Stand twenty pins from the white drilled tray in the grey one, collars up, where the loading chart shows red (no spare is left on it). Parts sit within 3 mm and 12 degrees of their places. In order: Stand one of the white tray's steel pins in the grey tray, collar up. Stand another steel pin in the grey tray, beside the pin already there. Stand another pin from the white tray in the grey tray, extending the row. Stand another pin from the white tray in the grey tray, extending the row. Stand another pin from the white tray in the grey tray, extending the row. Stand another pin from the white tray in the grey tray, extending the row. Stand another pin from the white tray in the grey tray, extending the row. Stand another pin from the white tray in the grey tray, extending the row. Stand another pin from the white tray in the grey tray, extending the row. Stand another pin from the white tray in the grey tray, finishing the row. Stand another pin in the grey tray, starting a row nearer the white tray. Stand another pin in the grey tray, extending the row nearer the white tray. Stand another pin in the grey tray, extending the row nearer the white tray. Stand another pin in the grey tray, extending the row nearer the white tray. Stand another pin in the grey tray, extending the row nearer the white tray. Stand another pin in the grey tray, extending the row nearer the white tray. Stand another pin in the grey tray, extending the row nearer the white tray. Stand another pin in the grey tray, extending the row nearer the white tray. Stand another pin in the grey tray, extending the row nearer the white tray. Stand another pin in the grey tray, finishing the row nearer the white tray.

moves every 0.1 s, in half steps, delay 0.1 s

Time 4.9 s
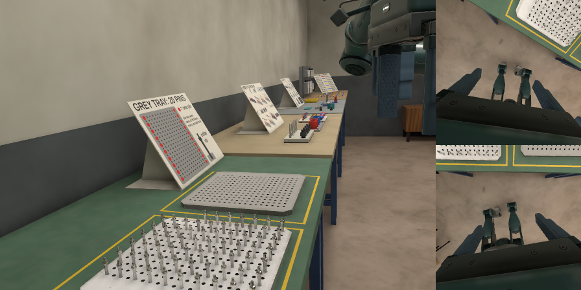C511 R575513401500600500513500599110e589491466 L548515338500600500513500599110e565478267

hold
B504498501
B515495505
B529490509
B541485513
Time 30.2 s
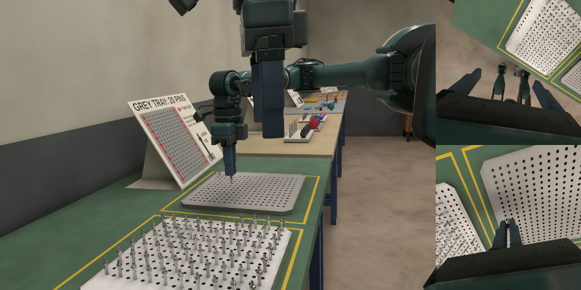C511 R505558458500600500537500593007e569503501 L512515347500600500504500600110e536478278

R511502604
R510504605
R508504604
R509506601
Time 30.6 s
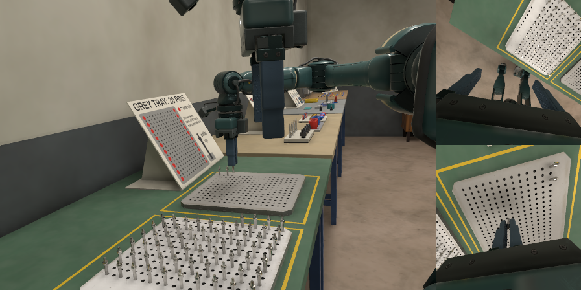C511 R507559481500600500536500593007e579504505 L512515347500600500504500600110e536478278

R510510599
R512516590
R508528568
R505538547
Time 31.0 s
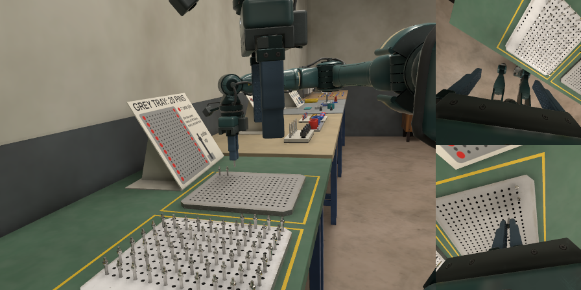C511 R509562502500600500536500593007e584504507 L512515347500600500504500600110e536478278

R503534524
R502524509
R500514500
R499508499
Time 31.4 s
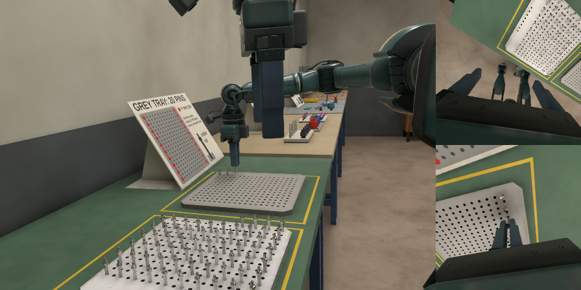C511 R510568507500600500536500593007e585505507 L512515347500600500504500600110e536478278

hold
hold
hold
R500502500
R499504499
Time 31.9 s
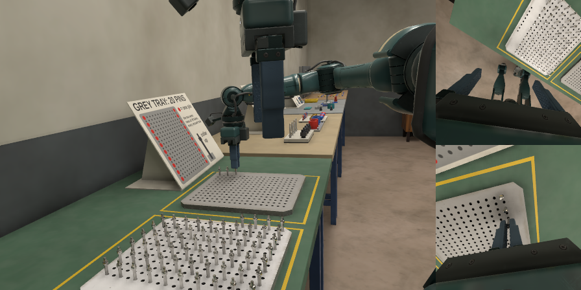C511 R510569507500600500536500593007e585506507 L512515347500600500504500600110e536478278

R499508499
R500510500
R501508501
R501504501
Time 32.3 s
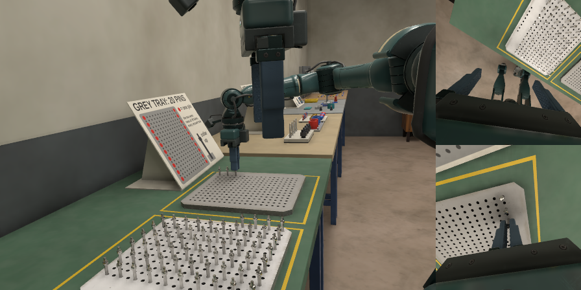C511 R510571506500600500536500593007e584506507 L512515347500600500504500600110e536478278

R500502500
hold
R500500500
hold
R500500500
R500504500
R499508499500500500515
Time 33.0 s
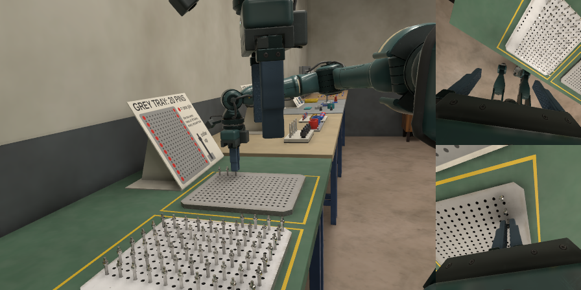C511 R510571507500600500536500593007e584506507 L512515347500600500504500600110e536478278

R500506497500500500513
hold
hold
hold
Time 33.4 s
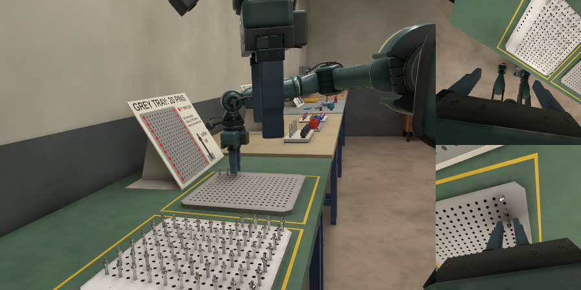C511 R510572506500600500536500593022e584506507 L512515347500600500504500600110e536478278

hold
hold
hold
R499484501
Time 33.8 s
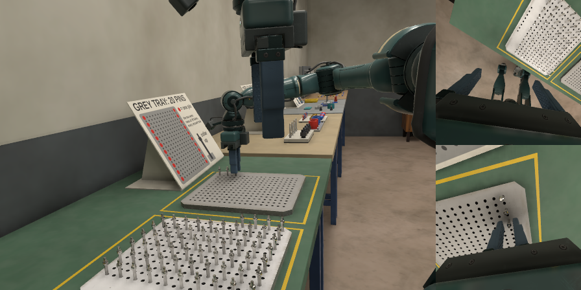C511 R510572506500600500536500593020e584506507 L512515347500600500504500600110e536478278

R500470500
R500464492
R499466482
R499476457
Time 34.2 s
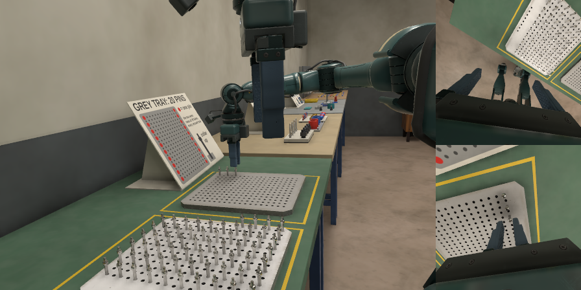C511 R510565504499600500536500593020e585505507 L512515347500600500504500600110e536478278

R500486432e492492500
R497494411e483492496
R496498398
R496500392
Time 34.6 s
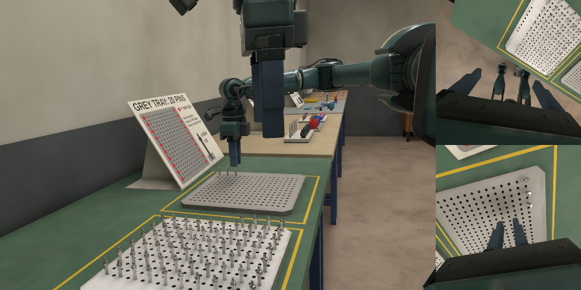C511 R509563486500600501536500593020e582504506 L512515347500600500504500600110e536478278

R497498394
R497500391
R496504392
R494504396
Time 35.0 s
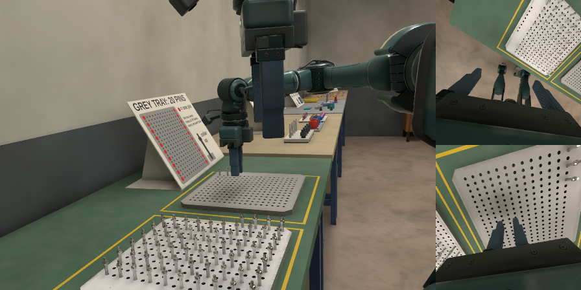C511 R509563462500600501536500593020e572505502 L512515347500600500504500600110e536478278

R494504396e439502469
R496502392e438500465
R497498394e434498458
R497500397
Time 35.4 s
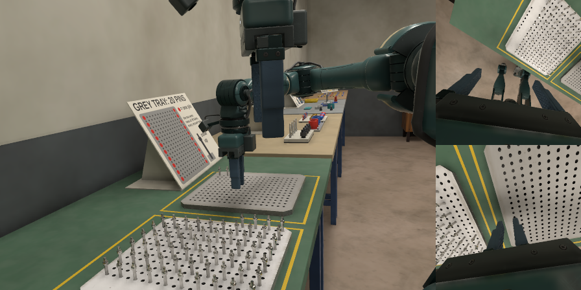C511 R508563441500600500536500593020e561506497 L512514347500600500504500600110e536477278

R496500398
R498500407
R500504424500502500500
R499508449
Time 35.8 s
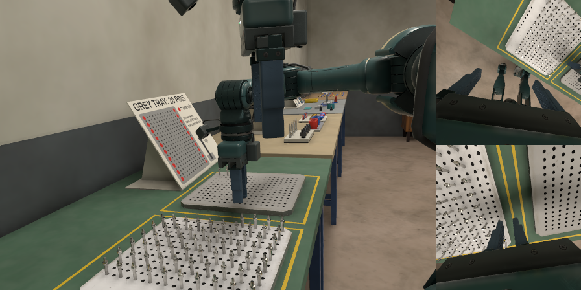C511 R508564418500600501537499593020e545506482 L512515347500600500504500600110e536478278

R500512470
R500510489
R500506497
R500504500
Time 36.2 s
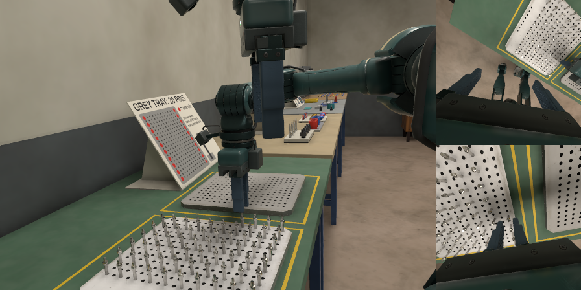C511 R508566414500600501537499593020e542507480 L512515347500600500504500600110e536478278

hold
hold
hold
R501516501
R501532501500500500495
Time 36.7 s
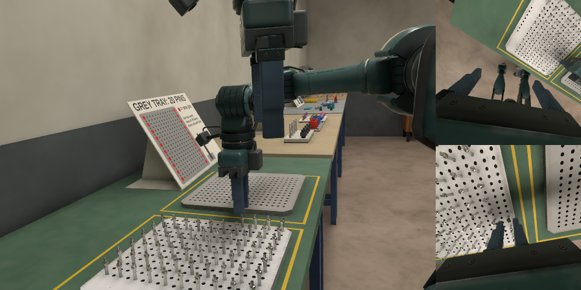C511 R508567414500600500537500593020e543508480 L512515347500600500504500600110e536478278

R500530500
R500520500
hold
hold
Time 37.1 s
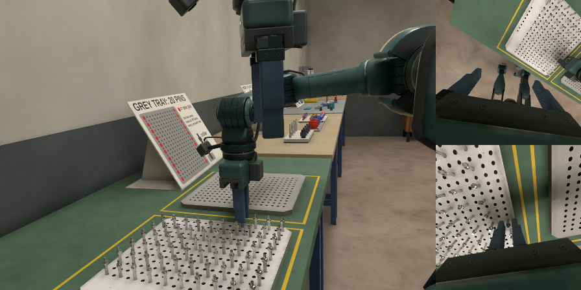C511 R508572414500600501537499593015e543511480 L512515347500600500504500600110e536478278

R500500500500500500485
hold
hold
hold
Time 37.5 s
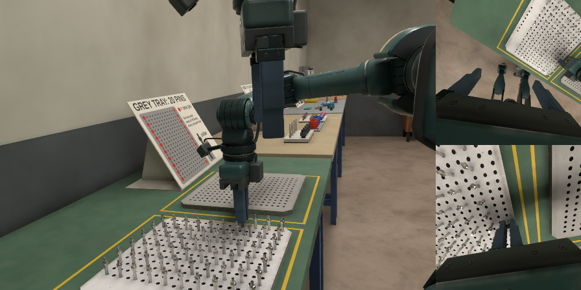C511 R508572414500600501537499593007e543511480 L512515347500600500504500600110e536478278

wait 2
R499488499
R499474499
R500458503
R501450510
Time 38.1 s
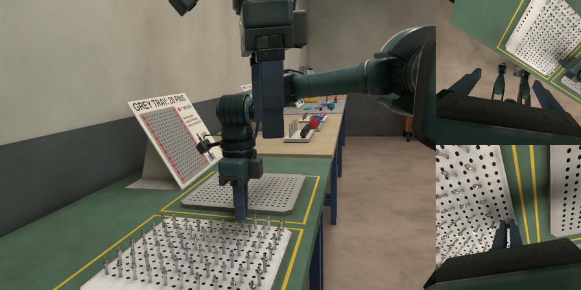C511 R508568414500600501537499593007e543508480 L512515347500600500504500600110e536478278

R502454528
R504464548
R506478571
R508490588
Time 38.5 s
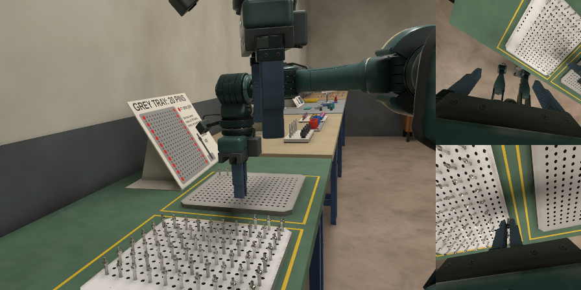C511 R508559422500600500537500593007e549505487 L512515347500600500504500600110e536478278

R510498599e568494557
R510502602e570490552
R508500604500498500500
R510498605
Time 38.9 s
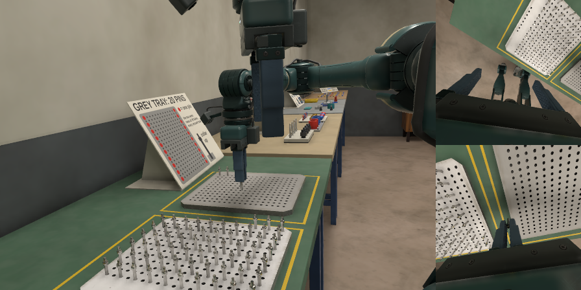C511 R510559444500600500537500593007e565503499 L512515347500600500504500600110e536478278

R511496604
R511500604
R511502604
R511504604
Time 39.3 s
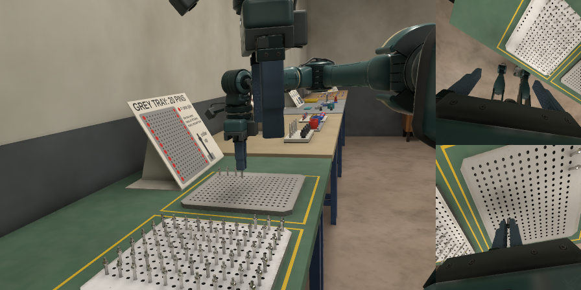C511 R512558467500600500536500593007e579504505 L512515347500600500504500600110e536478278

R510506602
R509506598
R510508597
R512514592
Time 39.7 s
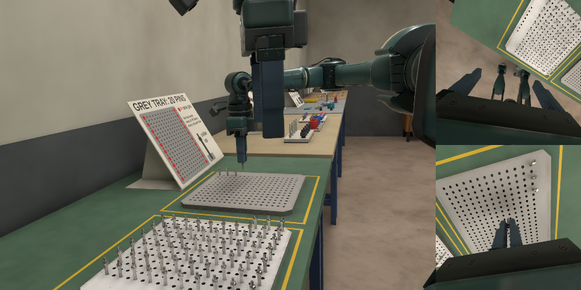C511 R515559490500600500536500593007e588504508 L512515347500600500504500600110e536478278

R510526570
R505538544
R502536520
R500526506
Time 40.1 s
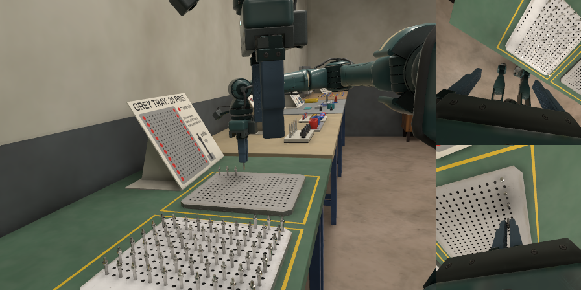C511 R516566504500600500536500593007e591505508 L512515347500600500504500600110e536478278

R499514501
R500508500
hold
hold
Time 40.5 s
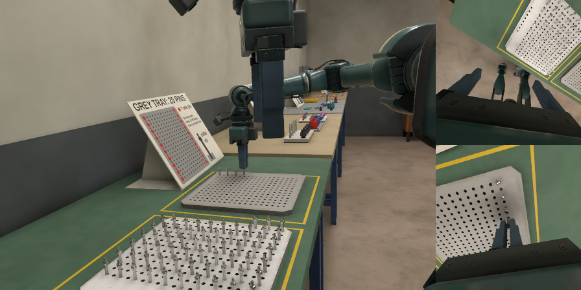C511 R516569504500600500536500593007e591505508 L512515347500600500504500600110e536478278

hold
R500502500
R500506503
R500508503
R500508500
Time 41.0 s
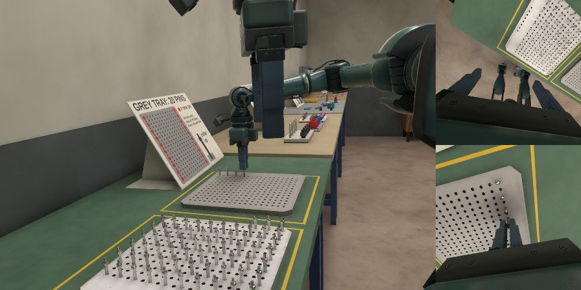C511 R516570504500600500536500593007e591505508 L512515347500600500504500600110e536478278

R501506499
R500504500
R500502500
hold
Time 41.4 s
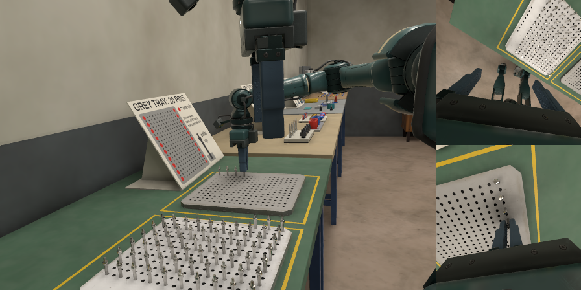C511 R516571504500600500536500593007e590505508 L512515347500600500504500600110e536478278

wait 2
R500504500
R500508500500500500515
R500508500500500500513
hold
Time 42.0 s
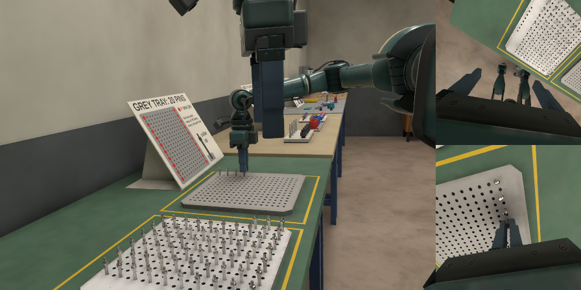C511 R516572504500600500536500593015e590505508 L512515347500600500504500600110e536478278

hold
hold
hold
R500484500
R500470500
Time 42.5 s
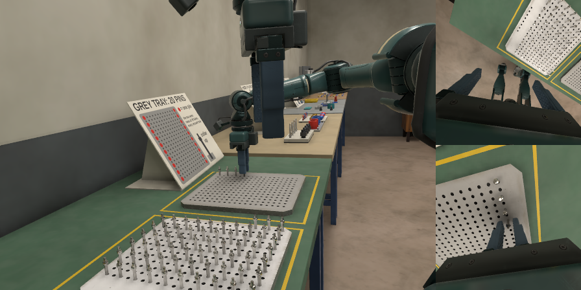C511 R516571504500600500536500593020e590505508 L512515347500600500504500600110e536478278

R500464494
R499466484
R499476457
R497486429e489494500
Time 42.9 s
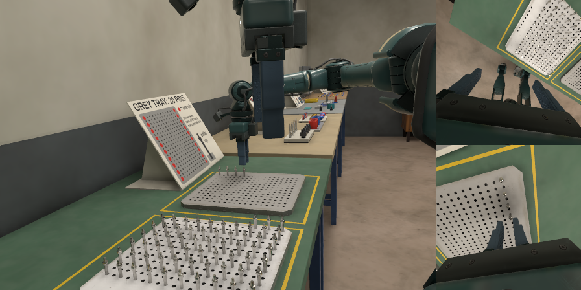C511 R516565501500600500536500593020e591504508 L512515347500600500504500600110e536478278

R497494408e479494498
R494500396e471500495
R495502391e459504491
R496500389e455502490
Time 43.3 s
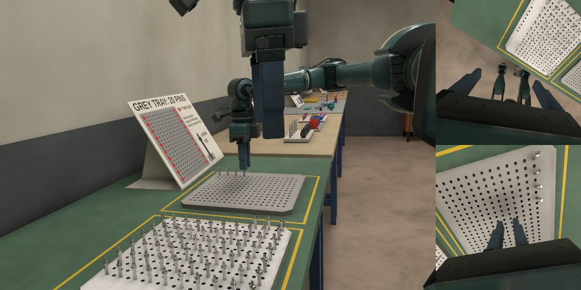C511 R515564477500600501536500593020e584504507 L512515347500600500504500600110e536478278

R499498392
R499496392
R497500394
R497502391
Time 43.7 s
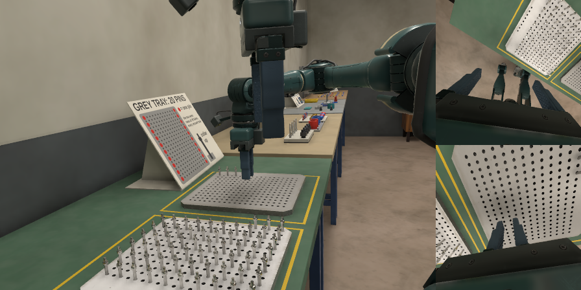C511 R515563453500600501536500593020e571505502 L512515347500600500504500600110e536478278

R497502394
R497502397e428500457
R497502397
R496500398
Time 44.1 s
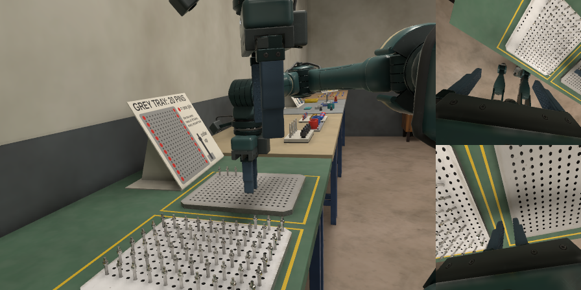C511 R515564430500600501536499593020e555506493 L512515347500600500504500600110e536478278

R498502407
R499506422499502501500
R499508449
R497510473
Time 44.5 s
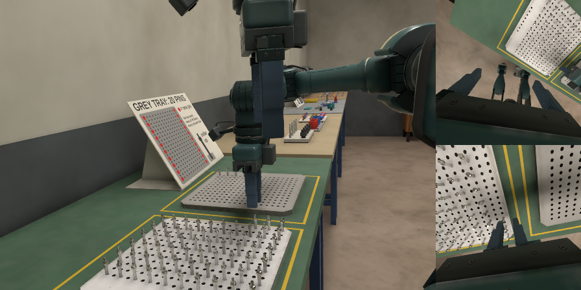C511 R514565413500600500537500593020e544508482 L512515347500600500504500600110e536478278

R498510489
R500508497
hold
hold
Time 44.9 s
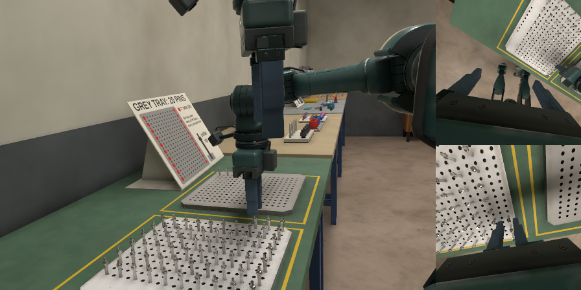C511 R514566411499600500537500593020e543508480 L512515347500600500504500600110e536478278

hold
R500516500
R500530500500500500495
R499528501
R500520500
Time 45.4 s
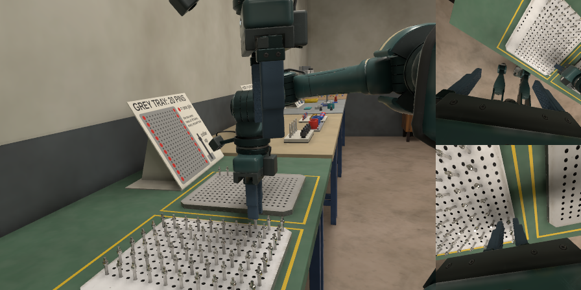C511 R514570411499600500537500593016e543511480 L512515347500600500504500600110e536478278

R500510500
hold
hold
R500500500500500500485
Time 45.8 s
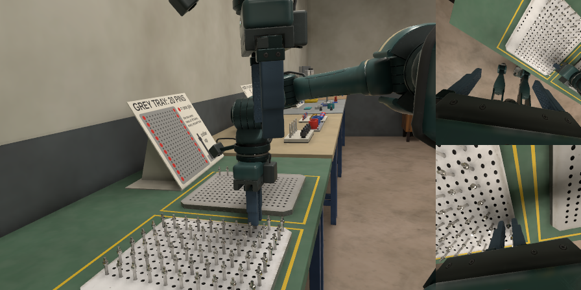C511 R514572411499600500537500593015e543511480 L512515347500600500504500600110e536478278

hold
hold
hold
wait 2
R500486500
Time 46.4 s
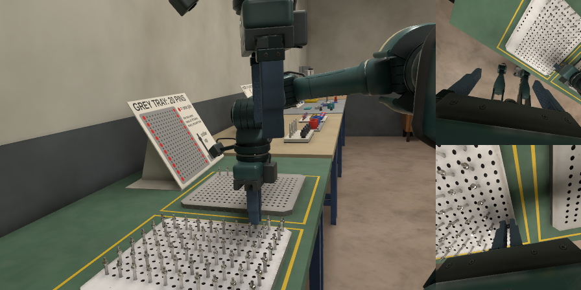C511 R514572411499600500537500593007e543511480 L512515347500600500504500600110e536478278

R500472500
R500456503
R501448510
R504454528
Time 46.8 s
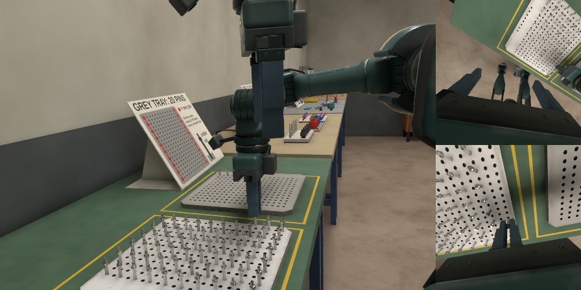C511 R514565412499600500537500593007e544507482 L512515347500600500504500600110e536478278

R506468548
R506480571e549482550
R506490589
R509496598
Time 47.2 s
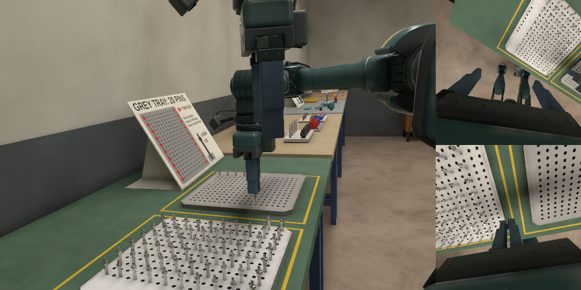C511 R515558425499600500537501593007e554504492 L512515347500600500504500600110e536478278

R510498602501498499500
R511498604
R513498602
R513500602
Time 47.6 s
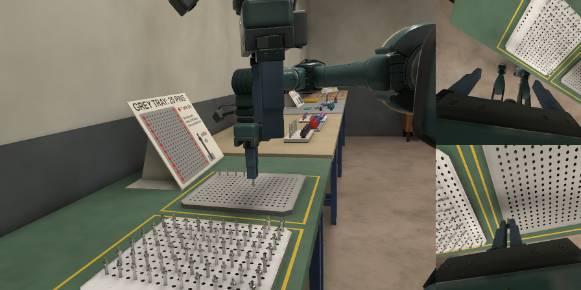C511 R518558447500600500536500593007e572504503 L512515347500600500504500600110e536478277

R513502602
R513502600
R510500599
R510504602
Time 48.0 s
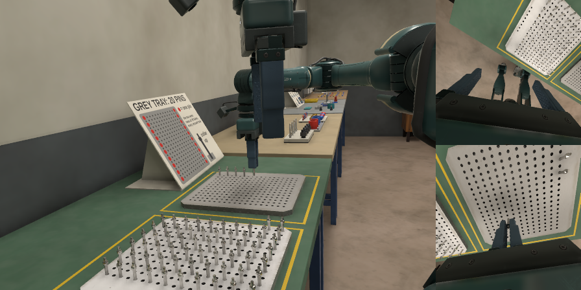C511 R520558470500600500536500593007e587503507 L512515347500600500504500600110e536478278

R510508602
R507512599
R505516591
R504528567
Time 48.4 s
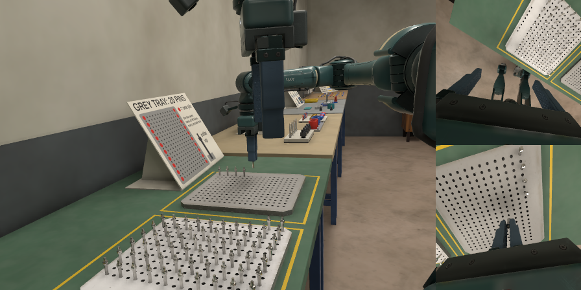C511 R522560493500600500536500593007e596503509 L512515347500600500504500600110e536478278

R504538545
R502536523
R501528507
R499516501
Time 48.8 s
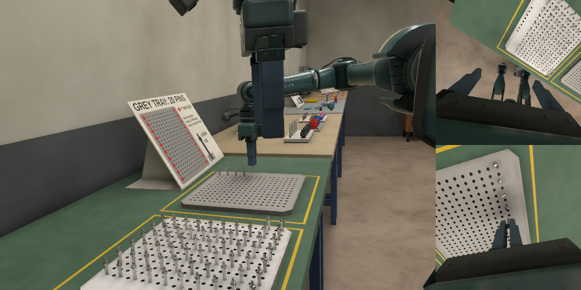C511 R523568501500600500536500593007e597504509 L512515347500600500504500600110e536478278

R499506501
hold
hold
hold
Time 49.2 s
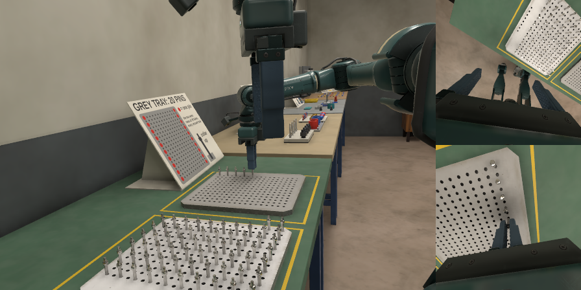C511 R522569501500600500536500593007e597504509 L512515347500600500504500600110e536478278

R500502500
R500506500
R500508500
R500508500
R500506500
